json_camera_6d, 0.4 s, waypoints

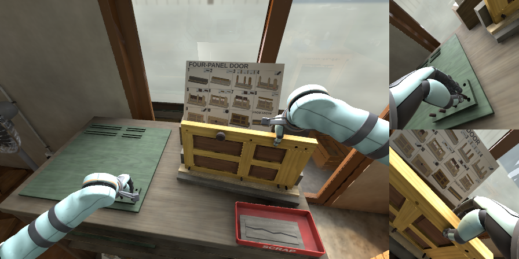R 255 31 540, 2 79 62, 25 -60 76, 16, tips 12 23 104, 20 51 106, 4 52 105. L -233 226 605, 2 78 63, 14 62 -77, 0, tips 13 -32 104, 20 -47 105, 6 -43 105. Base. Head 14 36. Camera 1461, -1 -78 -62
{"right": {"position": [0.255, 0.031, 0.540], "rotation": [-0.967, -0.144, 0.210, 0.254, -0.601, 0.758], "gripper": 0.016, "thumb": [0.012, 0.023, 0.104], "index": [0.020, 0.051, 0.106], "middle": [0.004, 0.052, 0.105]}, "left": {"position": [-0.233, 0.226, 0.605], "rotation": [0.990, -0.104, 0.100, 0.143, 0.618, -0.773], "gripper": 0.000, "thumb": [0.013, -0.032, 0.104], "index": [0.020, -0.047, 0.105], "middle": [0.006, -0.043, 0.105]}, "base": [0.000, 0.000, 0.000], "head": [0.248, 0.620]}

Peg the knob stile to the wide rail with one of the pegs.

{"right": {"position": [0.255, 0.032, 0.541], "rotation": [-0.967, -0.144, 0.210, 0.254, -0.600, 0.759], "gripper": 0.001, "thumb": [0.016, 0.046, 0.096], "index": [0.018, 0.041, 0.102], "middle": [0.004, 0.041, 0.100]}, "left": {"position": [-0.200, 0.190, 0.582], "rotation": [0.996, -0.038, 0.079, 0.084, 0.688, -0.721], "gripper": 0.000, "thumb": [0.013, -0.035, 0.103], "index": [0.020, -0.045, 0.105], "middle": [0.005, -0.041, 0.106]}, "base": [0.000, 0.000, 0.000], "head": [0.248, 0.621]}
